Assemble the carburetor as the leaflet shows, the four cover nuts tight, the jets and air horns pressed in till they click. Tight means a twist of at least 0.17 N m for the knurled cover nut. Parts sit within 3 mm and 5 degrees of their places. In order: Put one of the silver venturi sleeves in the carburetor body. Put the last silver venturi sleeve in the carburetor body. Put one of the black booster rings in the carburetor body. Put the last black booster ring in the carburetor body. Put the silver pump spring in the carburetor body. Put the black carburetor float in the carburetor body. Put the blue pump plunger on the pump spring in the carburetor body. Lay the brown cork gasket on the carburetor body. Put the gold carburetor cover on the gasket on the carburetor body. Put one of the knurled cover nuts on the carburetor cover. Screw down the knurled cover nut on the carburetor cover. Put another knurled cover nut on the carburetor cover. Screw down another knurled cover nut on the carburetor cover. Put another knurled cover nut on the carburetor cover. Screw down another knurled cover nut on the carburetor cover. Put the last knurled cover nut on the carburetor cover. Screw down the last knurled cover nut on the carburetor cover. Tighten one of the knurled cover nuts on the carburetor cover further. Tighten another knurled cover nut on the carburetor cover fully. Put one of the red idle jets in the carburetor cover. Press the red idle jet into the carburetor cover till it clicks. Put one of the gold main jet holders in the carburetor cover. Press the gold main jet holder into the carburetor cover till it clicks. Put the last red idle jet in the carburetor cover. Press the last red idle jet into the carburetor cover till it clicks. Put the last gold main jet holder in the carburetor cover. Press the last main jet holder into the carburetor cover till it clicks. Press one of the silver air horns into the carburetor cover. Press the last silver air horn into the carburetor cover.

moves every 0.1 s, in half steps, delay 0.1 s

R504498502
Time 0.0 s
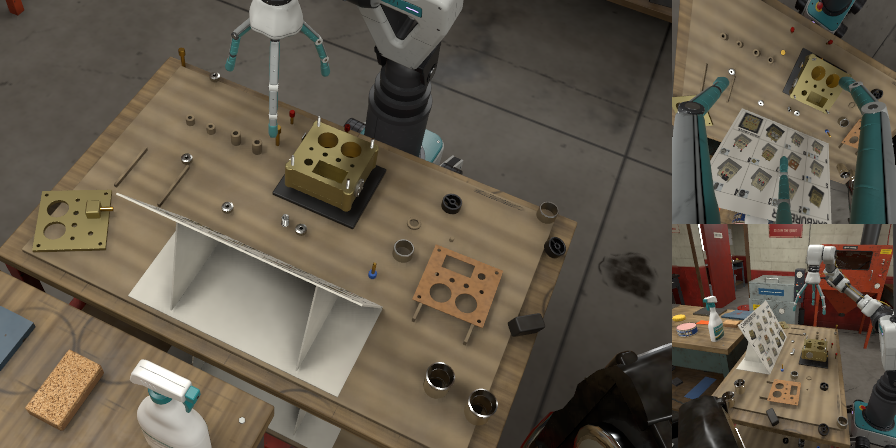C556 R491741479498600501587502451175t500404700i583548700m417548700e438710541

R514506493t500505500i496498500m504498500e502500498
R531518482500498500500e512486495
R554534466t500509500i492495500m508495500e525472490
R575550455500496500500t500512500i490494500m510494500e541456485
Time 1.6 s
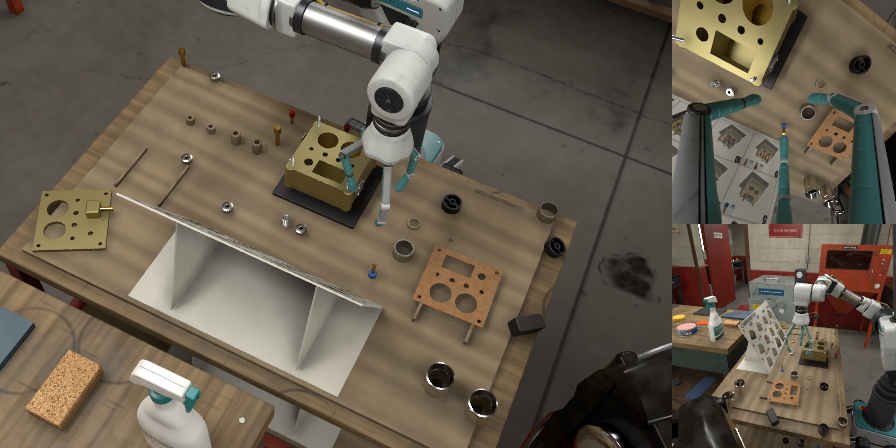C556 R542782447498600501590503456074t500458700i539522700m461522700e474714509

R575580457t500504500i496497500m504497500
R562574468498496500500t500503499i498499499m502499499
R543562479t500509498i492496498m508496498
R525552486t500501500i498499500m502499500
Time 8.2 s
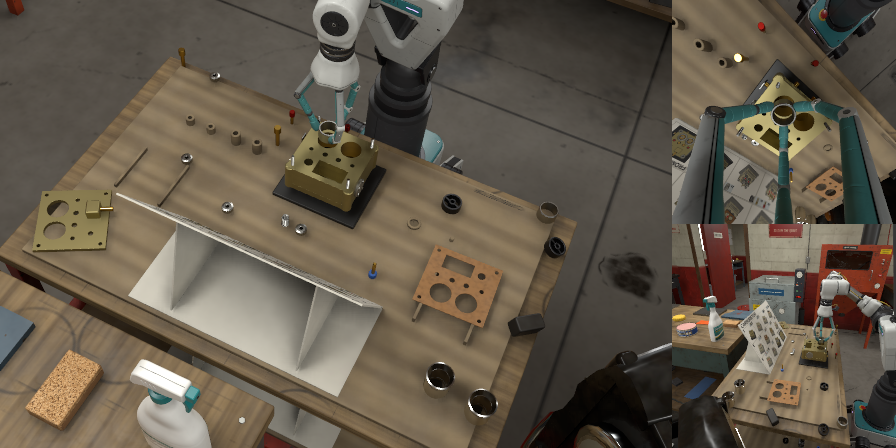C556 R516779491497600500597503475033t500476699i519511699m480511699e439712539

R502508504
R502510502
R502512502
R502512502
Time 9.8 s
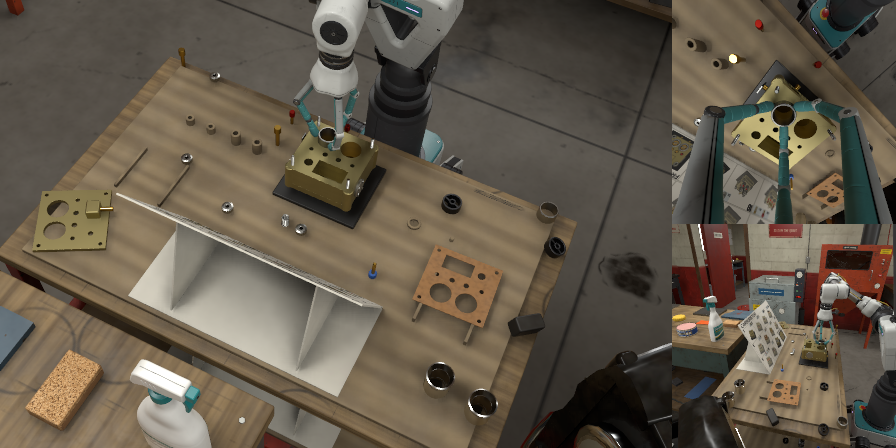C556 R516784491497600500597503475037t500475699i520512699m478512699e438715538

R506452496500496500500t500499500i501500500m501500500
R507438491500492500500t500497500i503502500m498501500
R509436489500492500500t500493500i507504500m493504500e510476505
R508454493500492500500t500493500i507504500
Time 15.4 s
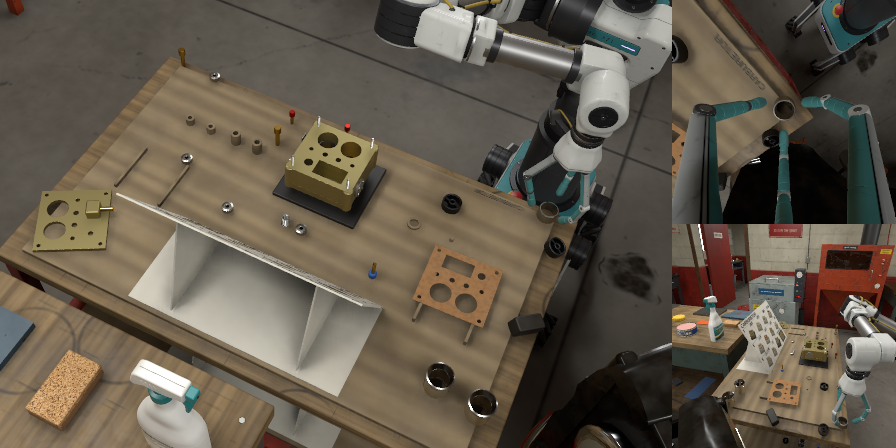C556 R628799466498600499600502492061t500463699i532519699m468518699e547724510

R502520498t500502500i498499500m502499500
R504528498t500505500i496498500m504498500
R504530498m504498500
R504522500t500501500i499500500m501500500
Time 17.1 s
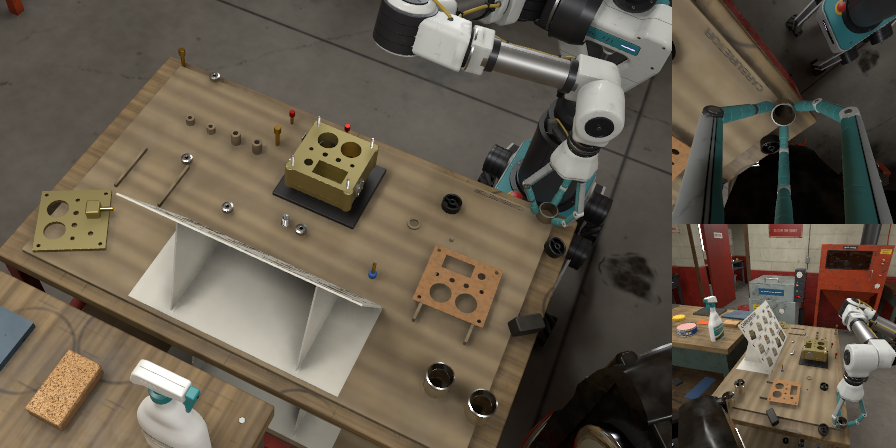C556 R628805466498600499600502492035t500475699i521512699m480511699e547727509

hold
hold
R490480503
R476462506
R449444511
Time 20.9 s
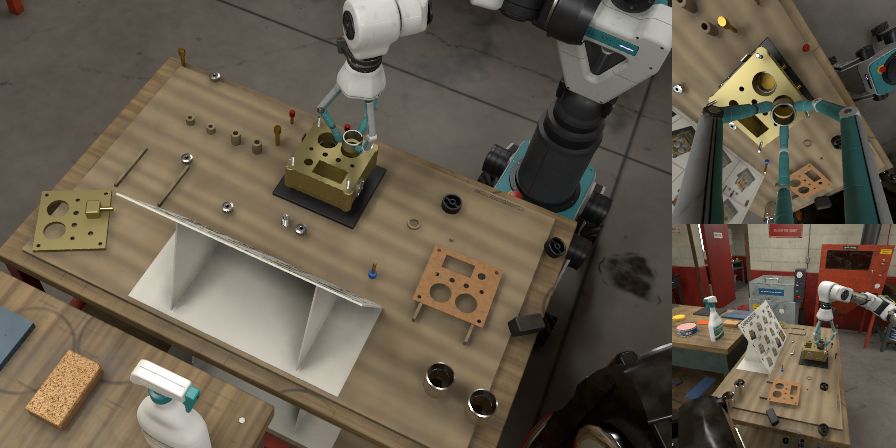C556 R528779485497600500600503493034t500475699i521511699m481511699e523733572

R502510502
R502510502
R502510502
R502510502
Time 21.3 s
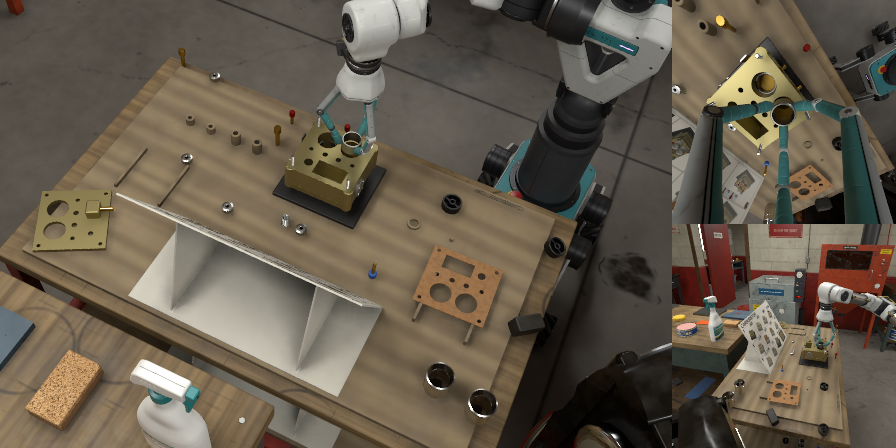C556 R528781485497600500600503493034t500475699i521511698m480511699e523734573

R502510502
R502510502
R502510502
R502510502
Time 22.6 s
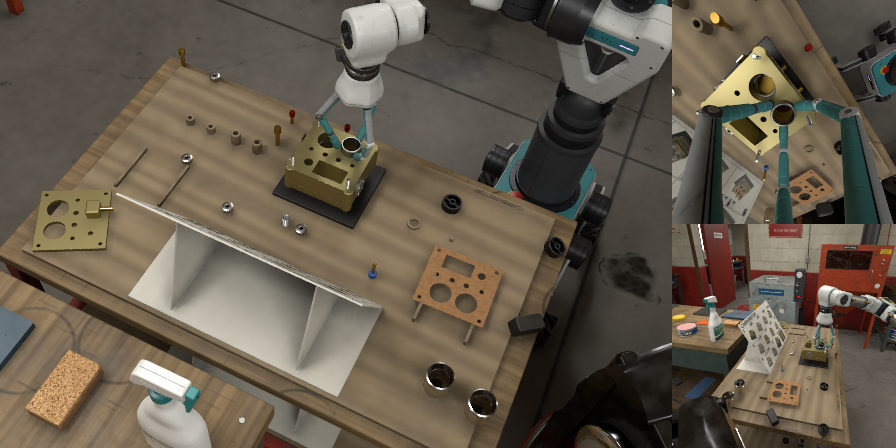C556 R527784486497600500600503493038t500473699i522512699m478512699e522736574

R514450497500504500500t500497500i502501500m498501500
R539436489500508500500t500496500i504503500m495503500
R569440481500508500500i504503501m495503501e506466470
R602466469500508500500t500498501e507466459
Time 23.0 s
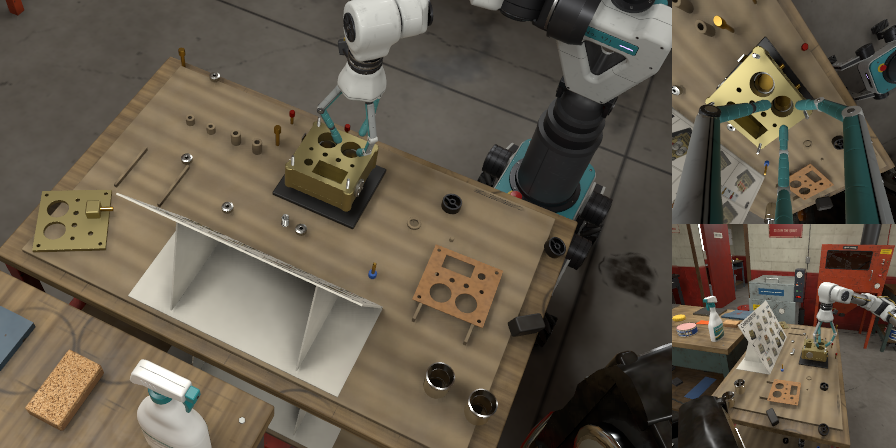C556 R530778485498600500599502490046t500469699i525514698m475514699e523732571

R626496464500508500500i502501501e509472451
R638526461500510500500m499501500e506484445
R640548461500510500500e508490439
R634560463500510500500
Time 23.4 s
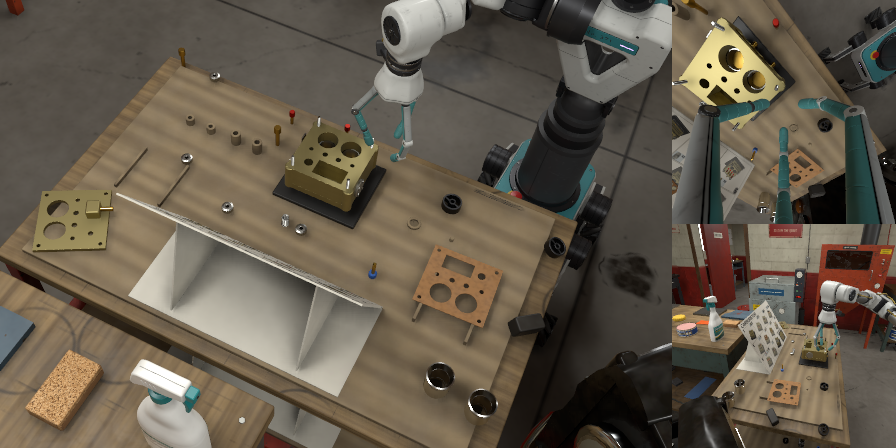C556 R549777479497600500599503485051t500468700i527516699m472516700e524728562

R628568465500508498500
R616572470500508498500
R602572473500508498500t500497500i502501500m498501500
R585568478500510498500i503502500
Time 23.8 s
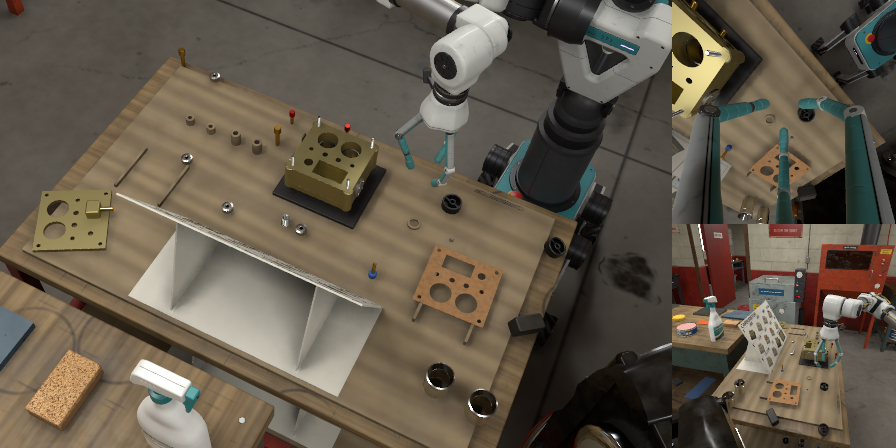C556 R569788473497600500598503480051t500468700i528516699m472516700e526728551

R567560484498508498500e505514462
R545552489498508498500t500497500i503502500m497502500
R526542492
R514526497
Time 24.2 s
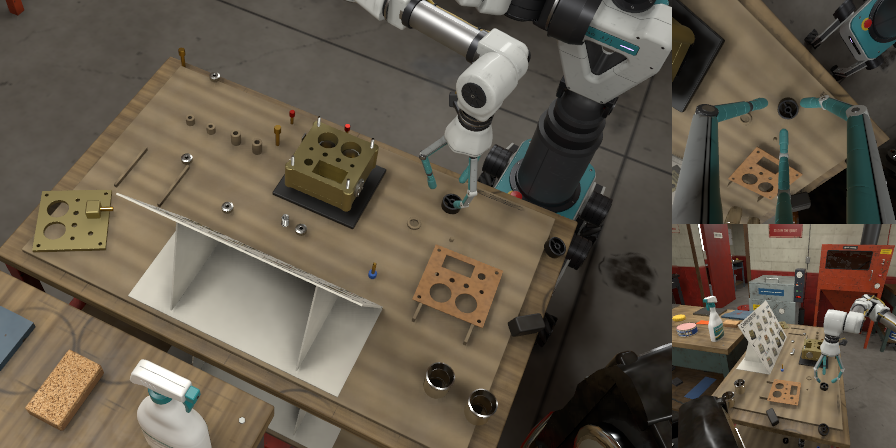C556 R579798470497600500597503476059t500464700i531518699m469518700e527730545

hold
R504502500
hold
hold
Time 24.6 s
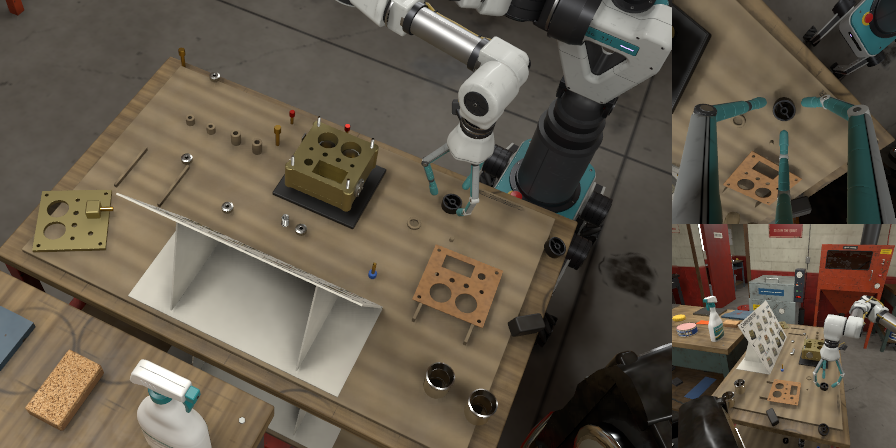C556 R579801470498600500597502475061t500463700i532518699m468518699e527731545

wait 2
R502506500
R502514498t500503500i498499500m502499500
R504522498t500505500i496498500m504498500
R504522498500502502500t500505500i496498500m504498500
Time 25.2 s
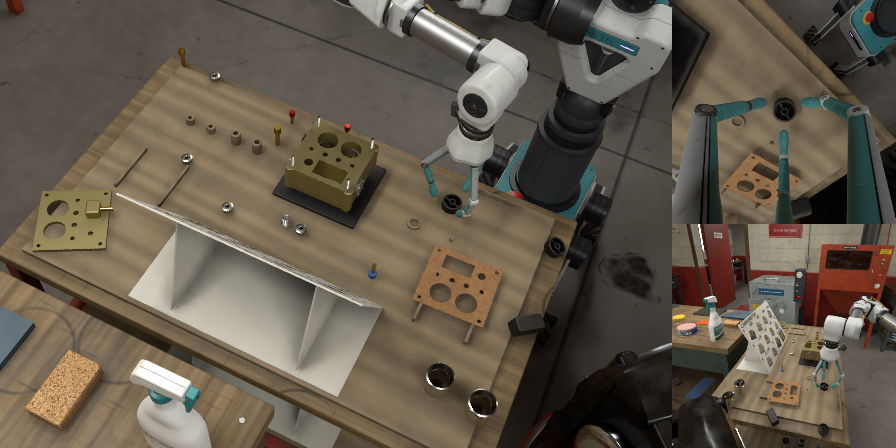C556 R579803470498600500597502475056t500466700i530518699m470518700e526732545

R504516498t500503499i496498499m504498499
Rt500508498i491494498m510494498
R502502500500500500500t500500501i500499500m501499500
Rt500500501i501500501m499500501
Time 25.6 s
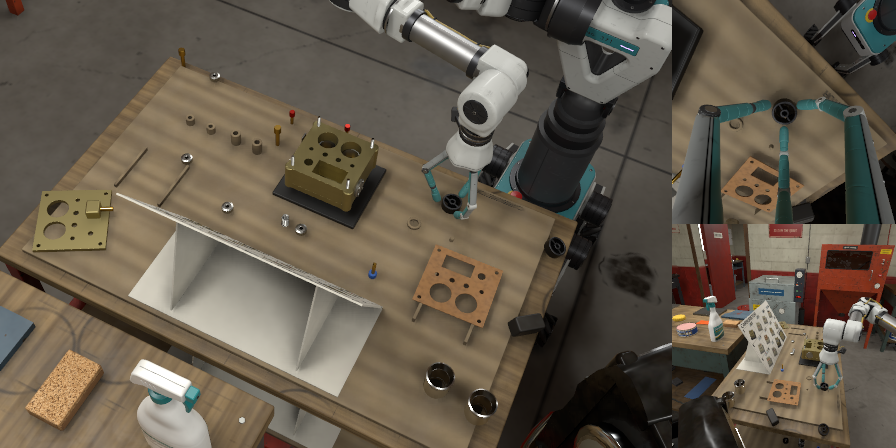C556 R580805469497600500597503474041t500472699i524513698m477513698e526733544

R502498502t500504501m502499501
Rt500506500i501501501m507496501
Rt500506500m504498500
Rt500501500m505498500
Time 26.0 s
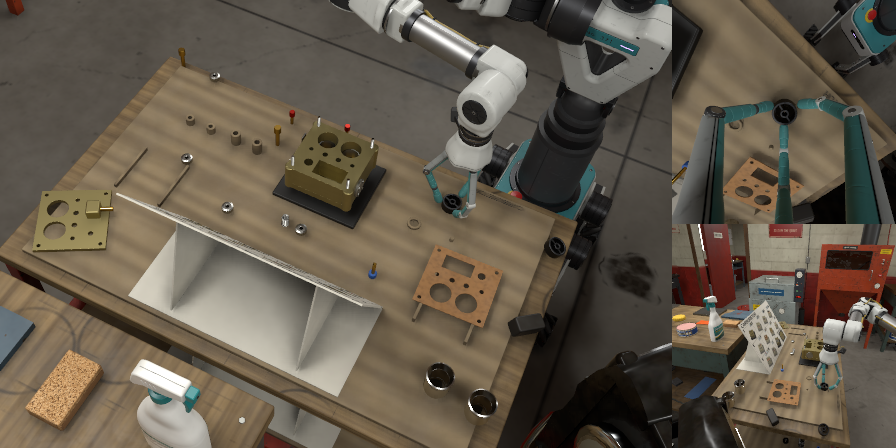C556 R579805469497600500597502474040t500476700i527515700m479512700e526733544

Rt500504498i495497498m505497498
Rt500505498i492496498m506496498
hold
Rt500505499i493496499m506497498
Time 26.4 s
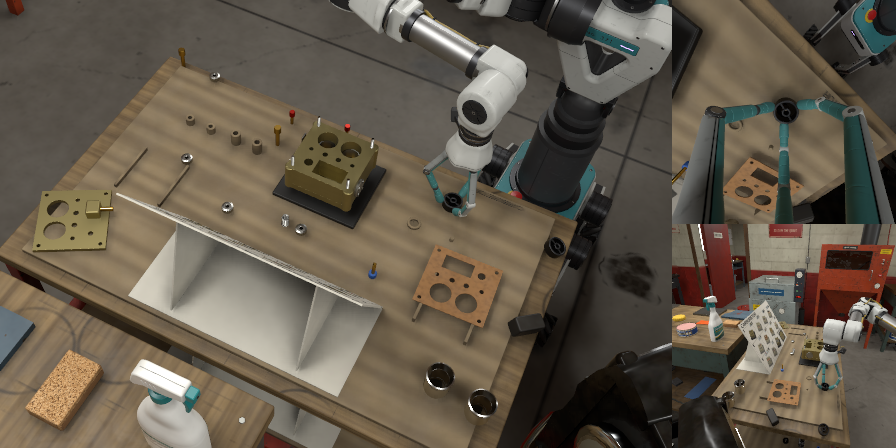C556 R580805470497600500597502474035t500478699i524515699m482510699e526733544

Rt500506499i493495499m508496498
Rt500507498i492494498m508496497
Ri491494497
Rm508495497
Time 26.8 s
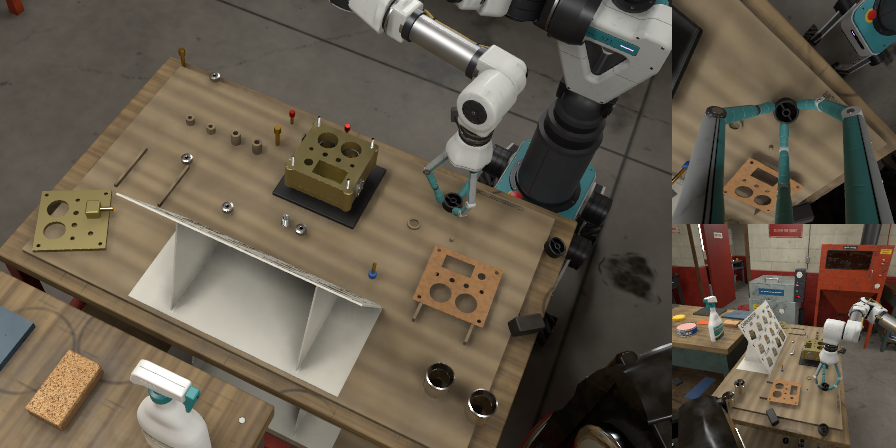C556 R580805470497600500597502474034t500478699i525514699m483511699e526733544

R502494500i490494497
R502474500500498500500
R498450502500494500500t500507498i490493497m509495497
R482424507500490500500i489493497
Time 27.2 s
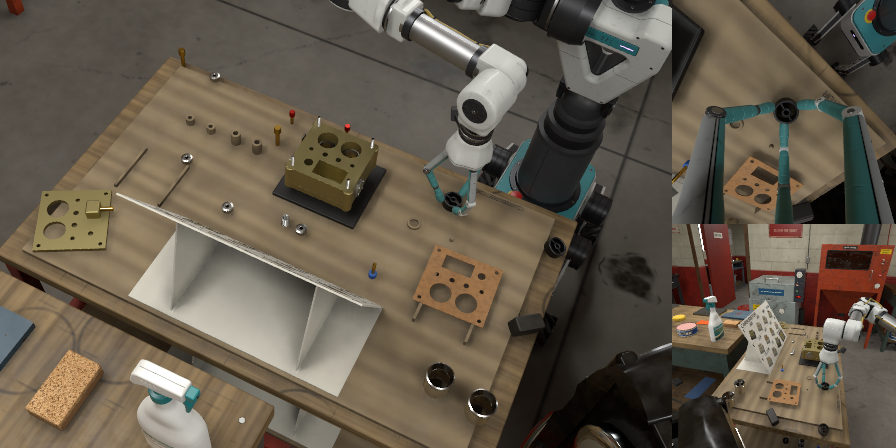C556 R579802470498600500597502476034t500478699i524514699m483510699e527732544

R465408512500488500500t500508498e498472534
R439404522500486500500t500509498i487492497m511494497e495472552
R420406527500486500500i487492496
R404414534500486500500
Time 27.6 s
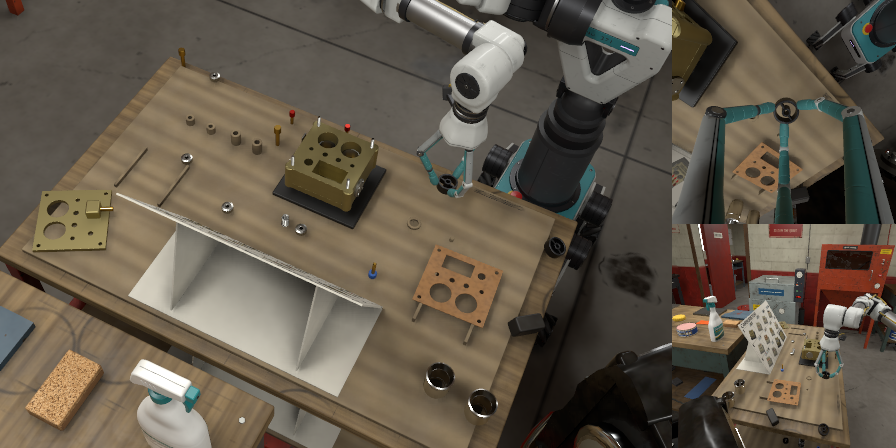C556 R571788472498600499598502482033t500479699i524514699m483510699e526728551

R394422539502486502500m511494496
R388430539502486502500
R385438542502486502500e490506561
R381446542500486500500e492508561
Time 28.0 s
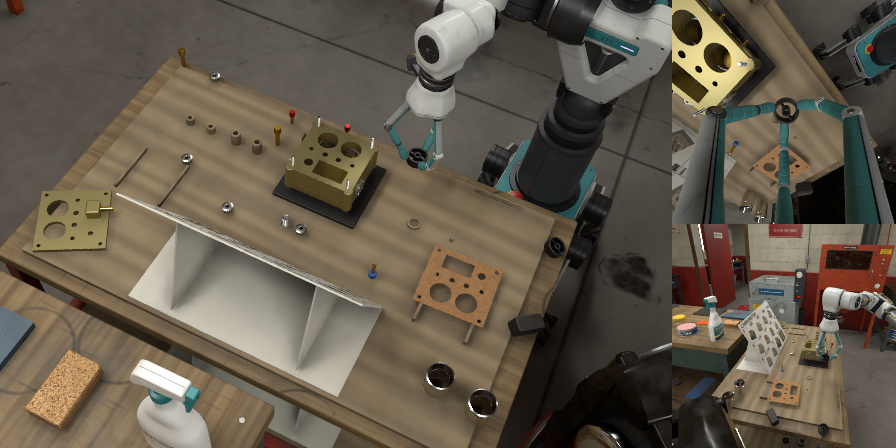C556 R553777478498600500599502490033t500479699i524514699m483510699e524728561

R375454542500486502500e494512557
R373466543500486502500e491520551
R375478542500486502500e495520544
R384496540500486502500
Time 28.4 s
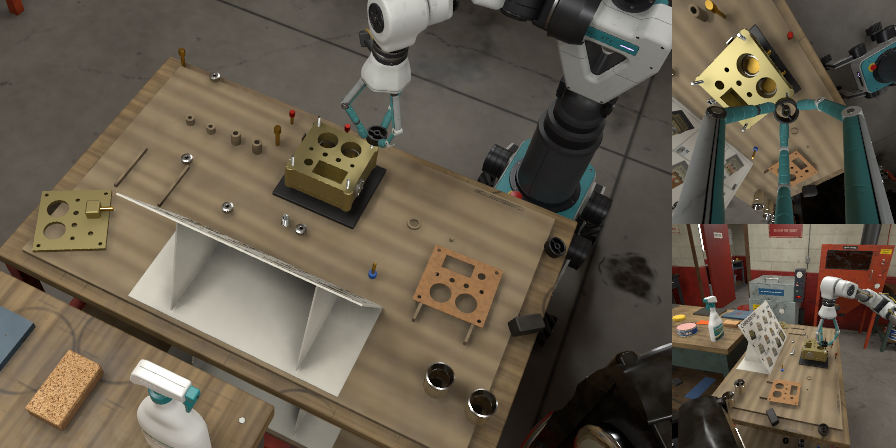C556 R533771484498600499600502498033t500478699i524514699m483510699e524730570

R398512535500486502500
R420528529500486502500
R441538522500486502500
R465538514500490502500
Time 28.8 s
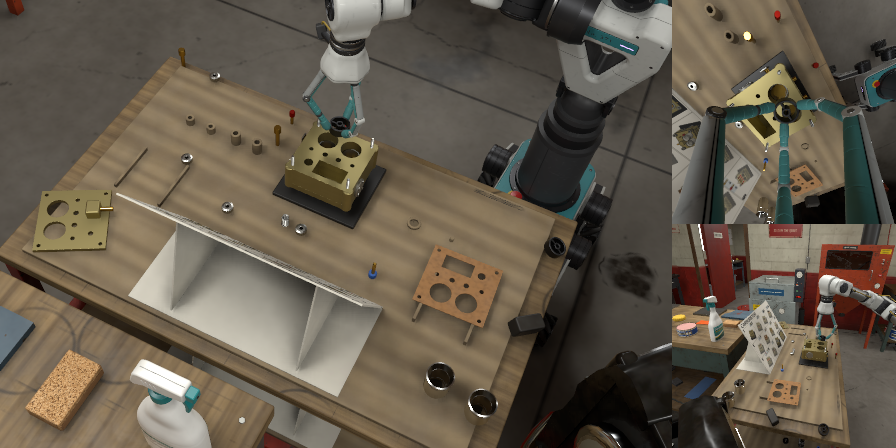C556 R518775489498600499600502506033t500478699i524514699m483510699e523734575

R482534507500492502500
R496522502
hold
hold
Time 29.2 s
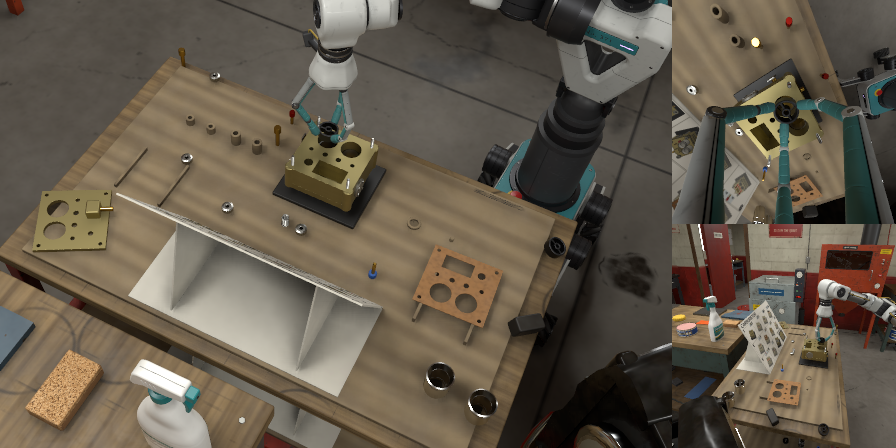C556 R516780490498600499600502509033t500479699i524514699m483510699e522736577

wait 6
R504498500
R504502498500502500500
R504506498
R504508498i487491496m510494497
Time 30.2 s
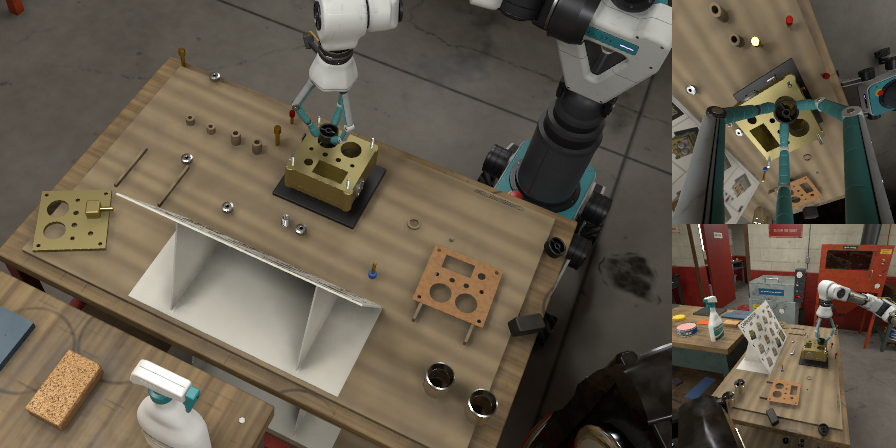C556 R516781490498600499600502508033t500479699i524514699m483510699e522737577

R504510500
R504510500
R502512502
R502510502
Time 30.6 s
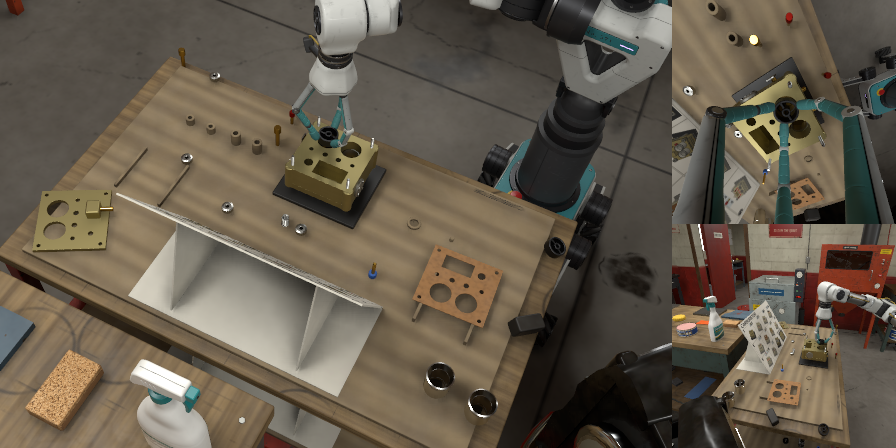C556 R516783490498600499600502508033t500478699i524514699m483510699e522737577

R504508502
hold
R504500500
hold
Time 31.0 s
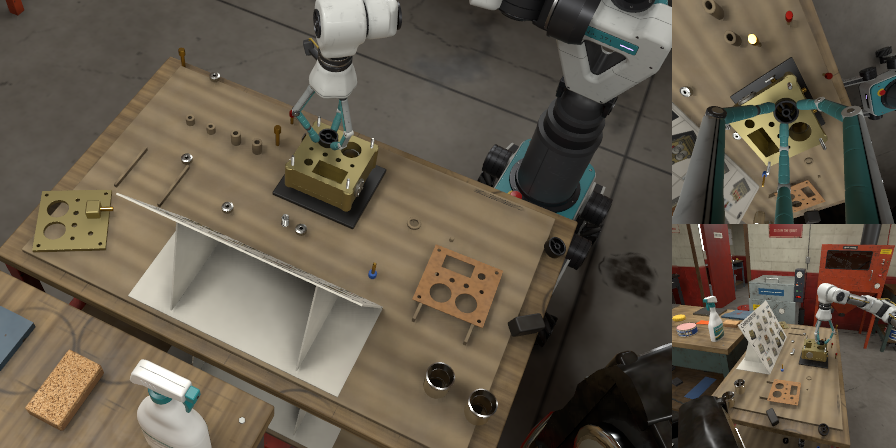C556 R516784490498600499600502508033t500478699i524514699m483510699e522738577

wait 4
Rt500505499i493495498m505497499
Rt500501500i500500501m500500501
Rt500499500i501500500m499500500
Rt500498500i501501500m499501500
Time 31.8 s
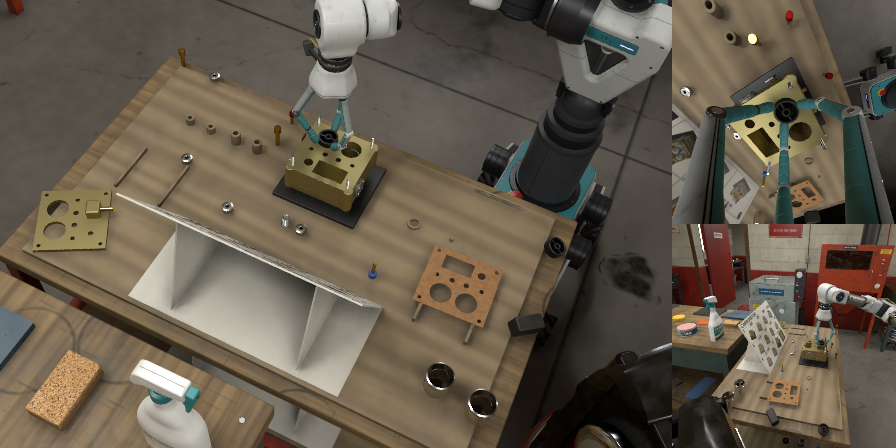C556 R516784490498600499600502508036t500477699i526515700m482511700e522738577

Rt500498500i501501499m498501499
Rt500497500i502501500
Rt500493500i505503500m492505500
Rt500493500i503502500
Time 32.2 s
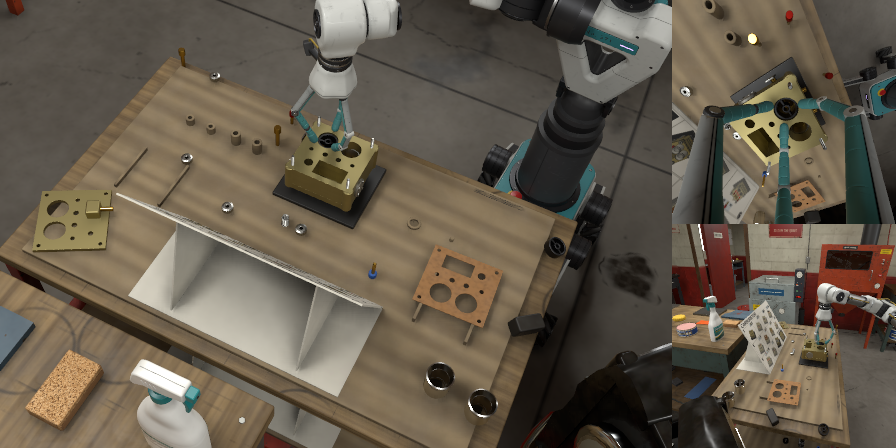C556 R516784490498600499600502508044t500473699i528516699m478513699e522738577

Ri501500500m494503500
Ri498499500m497501500
hold
hold
R508476499502506502500
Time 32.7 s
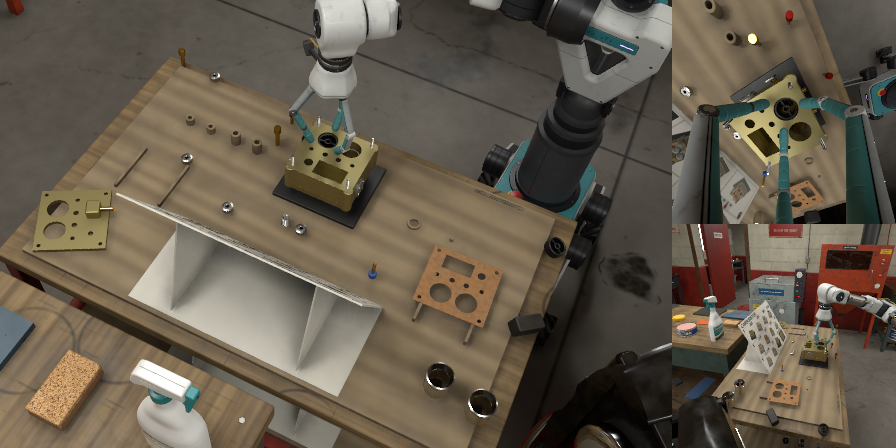C556 R516784490498600499600502508052t500468699i528516699m472516699e522738577

R518454495502510504500e503476484
R545440483502514506500
R574440471505516508500
R606452459505518510500
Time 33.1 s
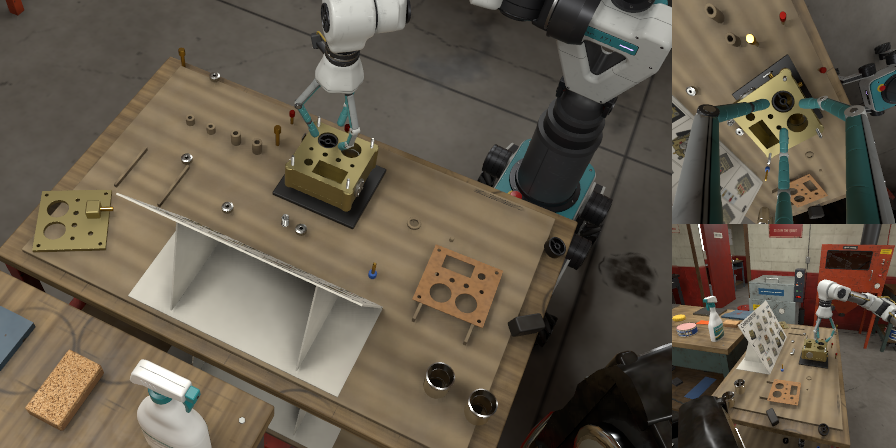C556 R521777488495600501600505502051t500468699i528516699m472516699e523734573

R625468454505518510500
R633484453503520510500
R635496453503520508500
R635504449503520508500
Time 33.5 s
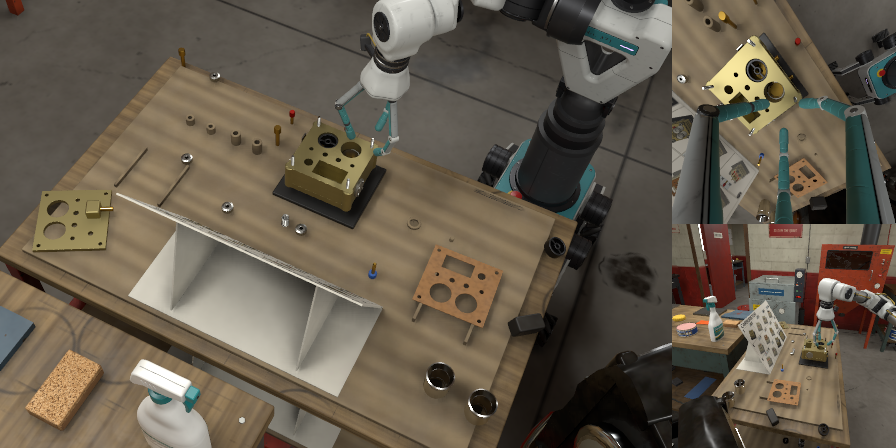C556 R540773480490599503599511492051t500468699i528516699m472516699e524728562

R637510447503520508500
R637518447503518508500
R639522449503518508500
R637526449503518508500
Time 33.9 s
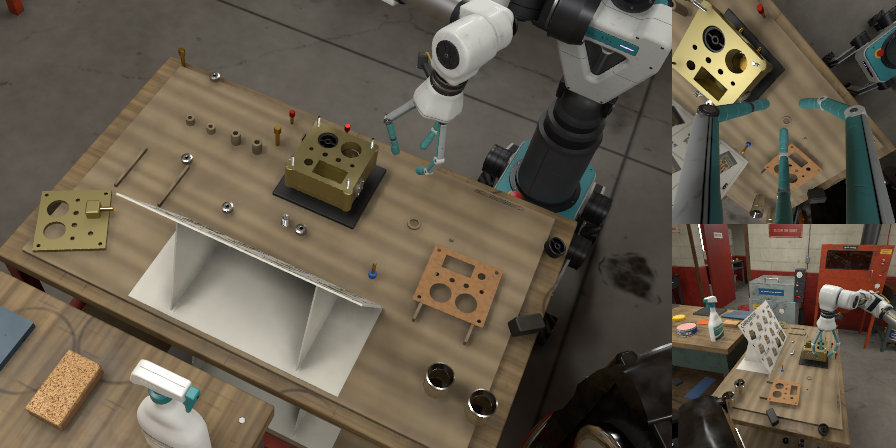C556 R561776472485599506597516481051t500468699i528516699m472516699e529724546

R637528449501520508500
R635530449501520508500
R635532449501520508500
R635534451501518508500
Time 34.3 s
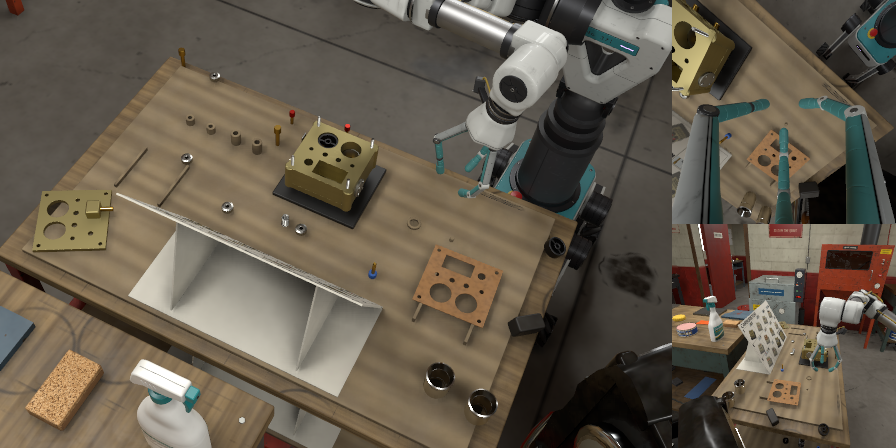C556 R582781464481598509594521471051t500468699i528516699m472516699e537720528

R637538451501518510500
R637540453501518510500
R637540453501518510500
R631540453499518510500
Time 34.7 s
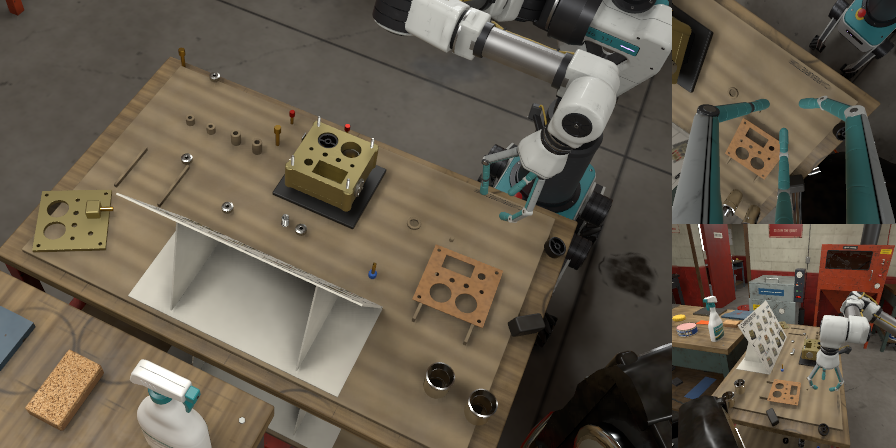C556 R603787456477596512589526462051t500468699i528516699m472516699e551719509

R625540454499518510500
R617542456499518510500e626434436
R608544459499518510500t500497500i502501500m498502500e625436444
R592540466497520510500
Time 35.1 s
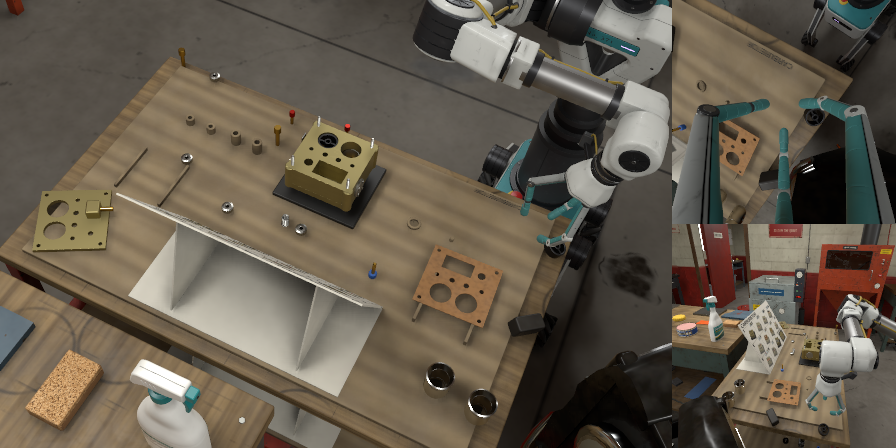C556 R622794449472595515583532454053t500467699i529517699m472516699e570713496

R574542473497518508500t500497500i503501500m497502500
R545538481498514506500t500497500i503502500m497501500
R526530492498510504500
R512520499498506504500i501501500
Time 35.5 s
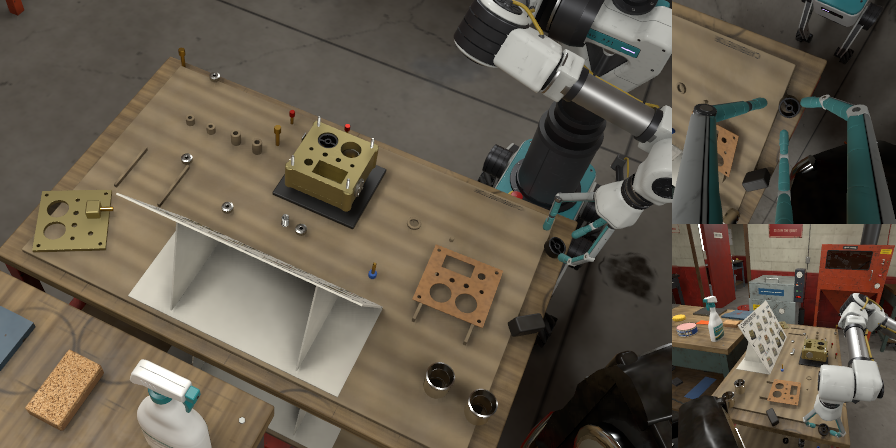C556 R631800445469594517577535447061t500463699i532519699m468518699e581713490

hold
hold
hold
hold
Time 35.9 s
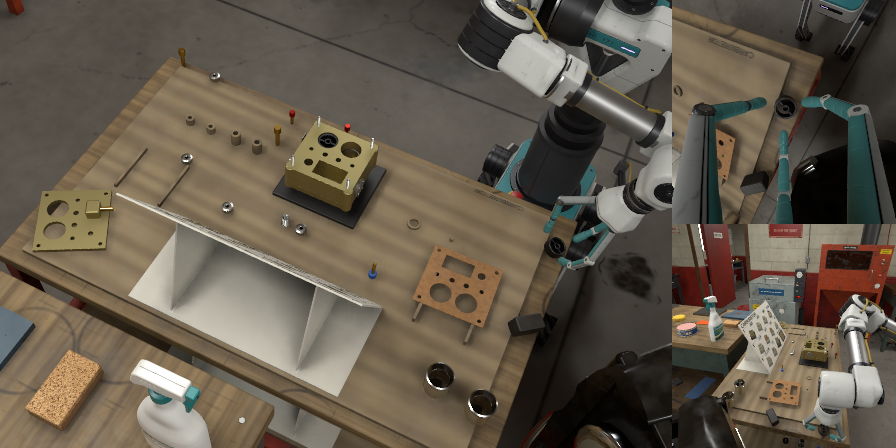C556 R631802445469593517576535445061t500463699i532519699m468518699e582714490

hold
R502498502
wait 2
R504504504498500500500
R506508506498498500500
R504514506
R500518506t500502500i498499500m502499500
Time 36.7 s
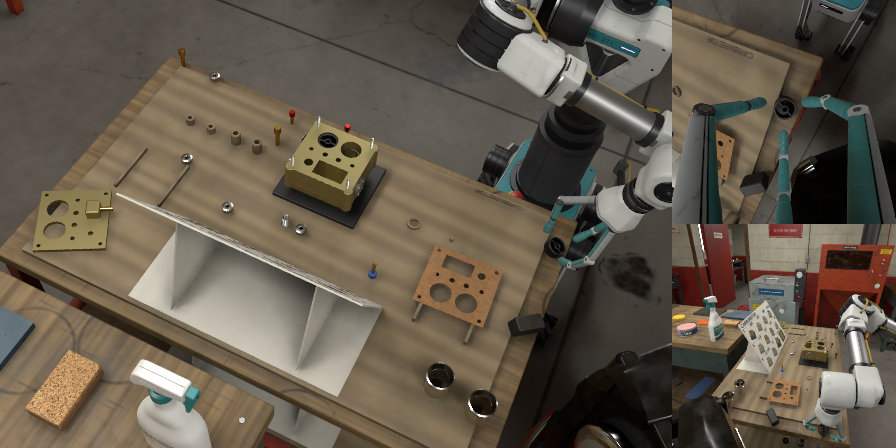C556 R631803445469594516576535446061t500463699i532519699m468518699e581714490

R498520504t500504500i496498500m504498500
R496518504i496498500
R498512504t500501500i499499500m501500500
R498506502t500505499i493496499m506496499
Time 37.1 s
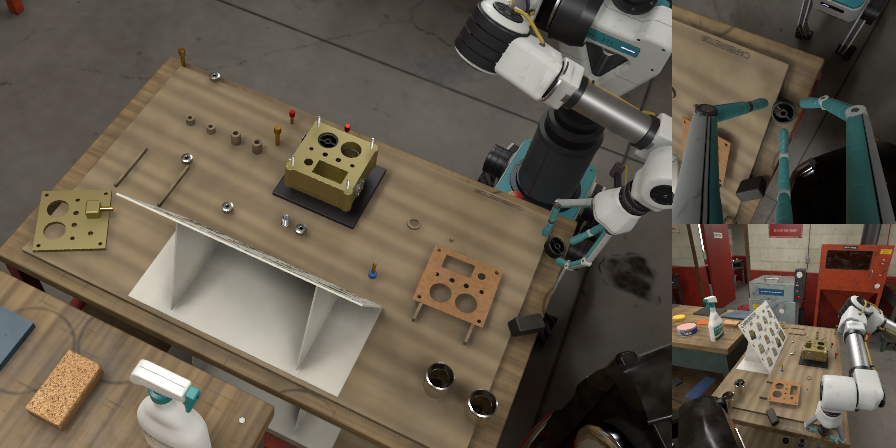C556 R631806446469594516577535446053t500467699i529517699m471517699e580716489

Rt500501500i499499500m501499500
Rt500502500i497498500m503498500
Rt500507499i492495498m508496498
Rt500504501i496498501m503498501
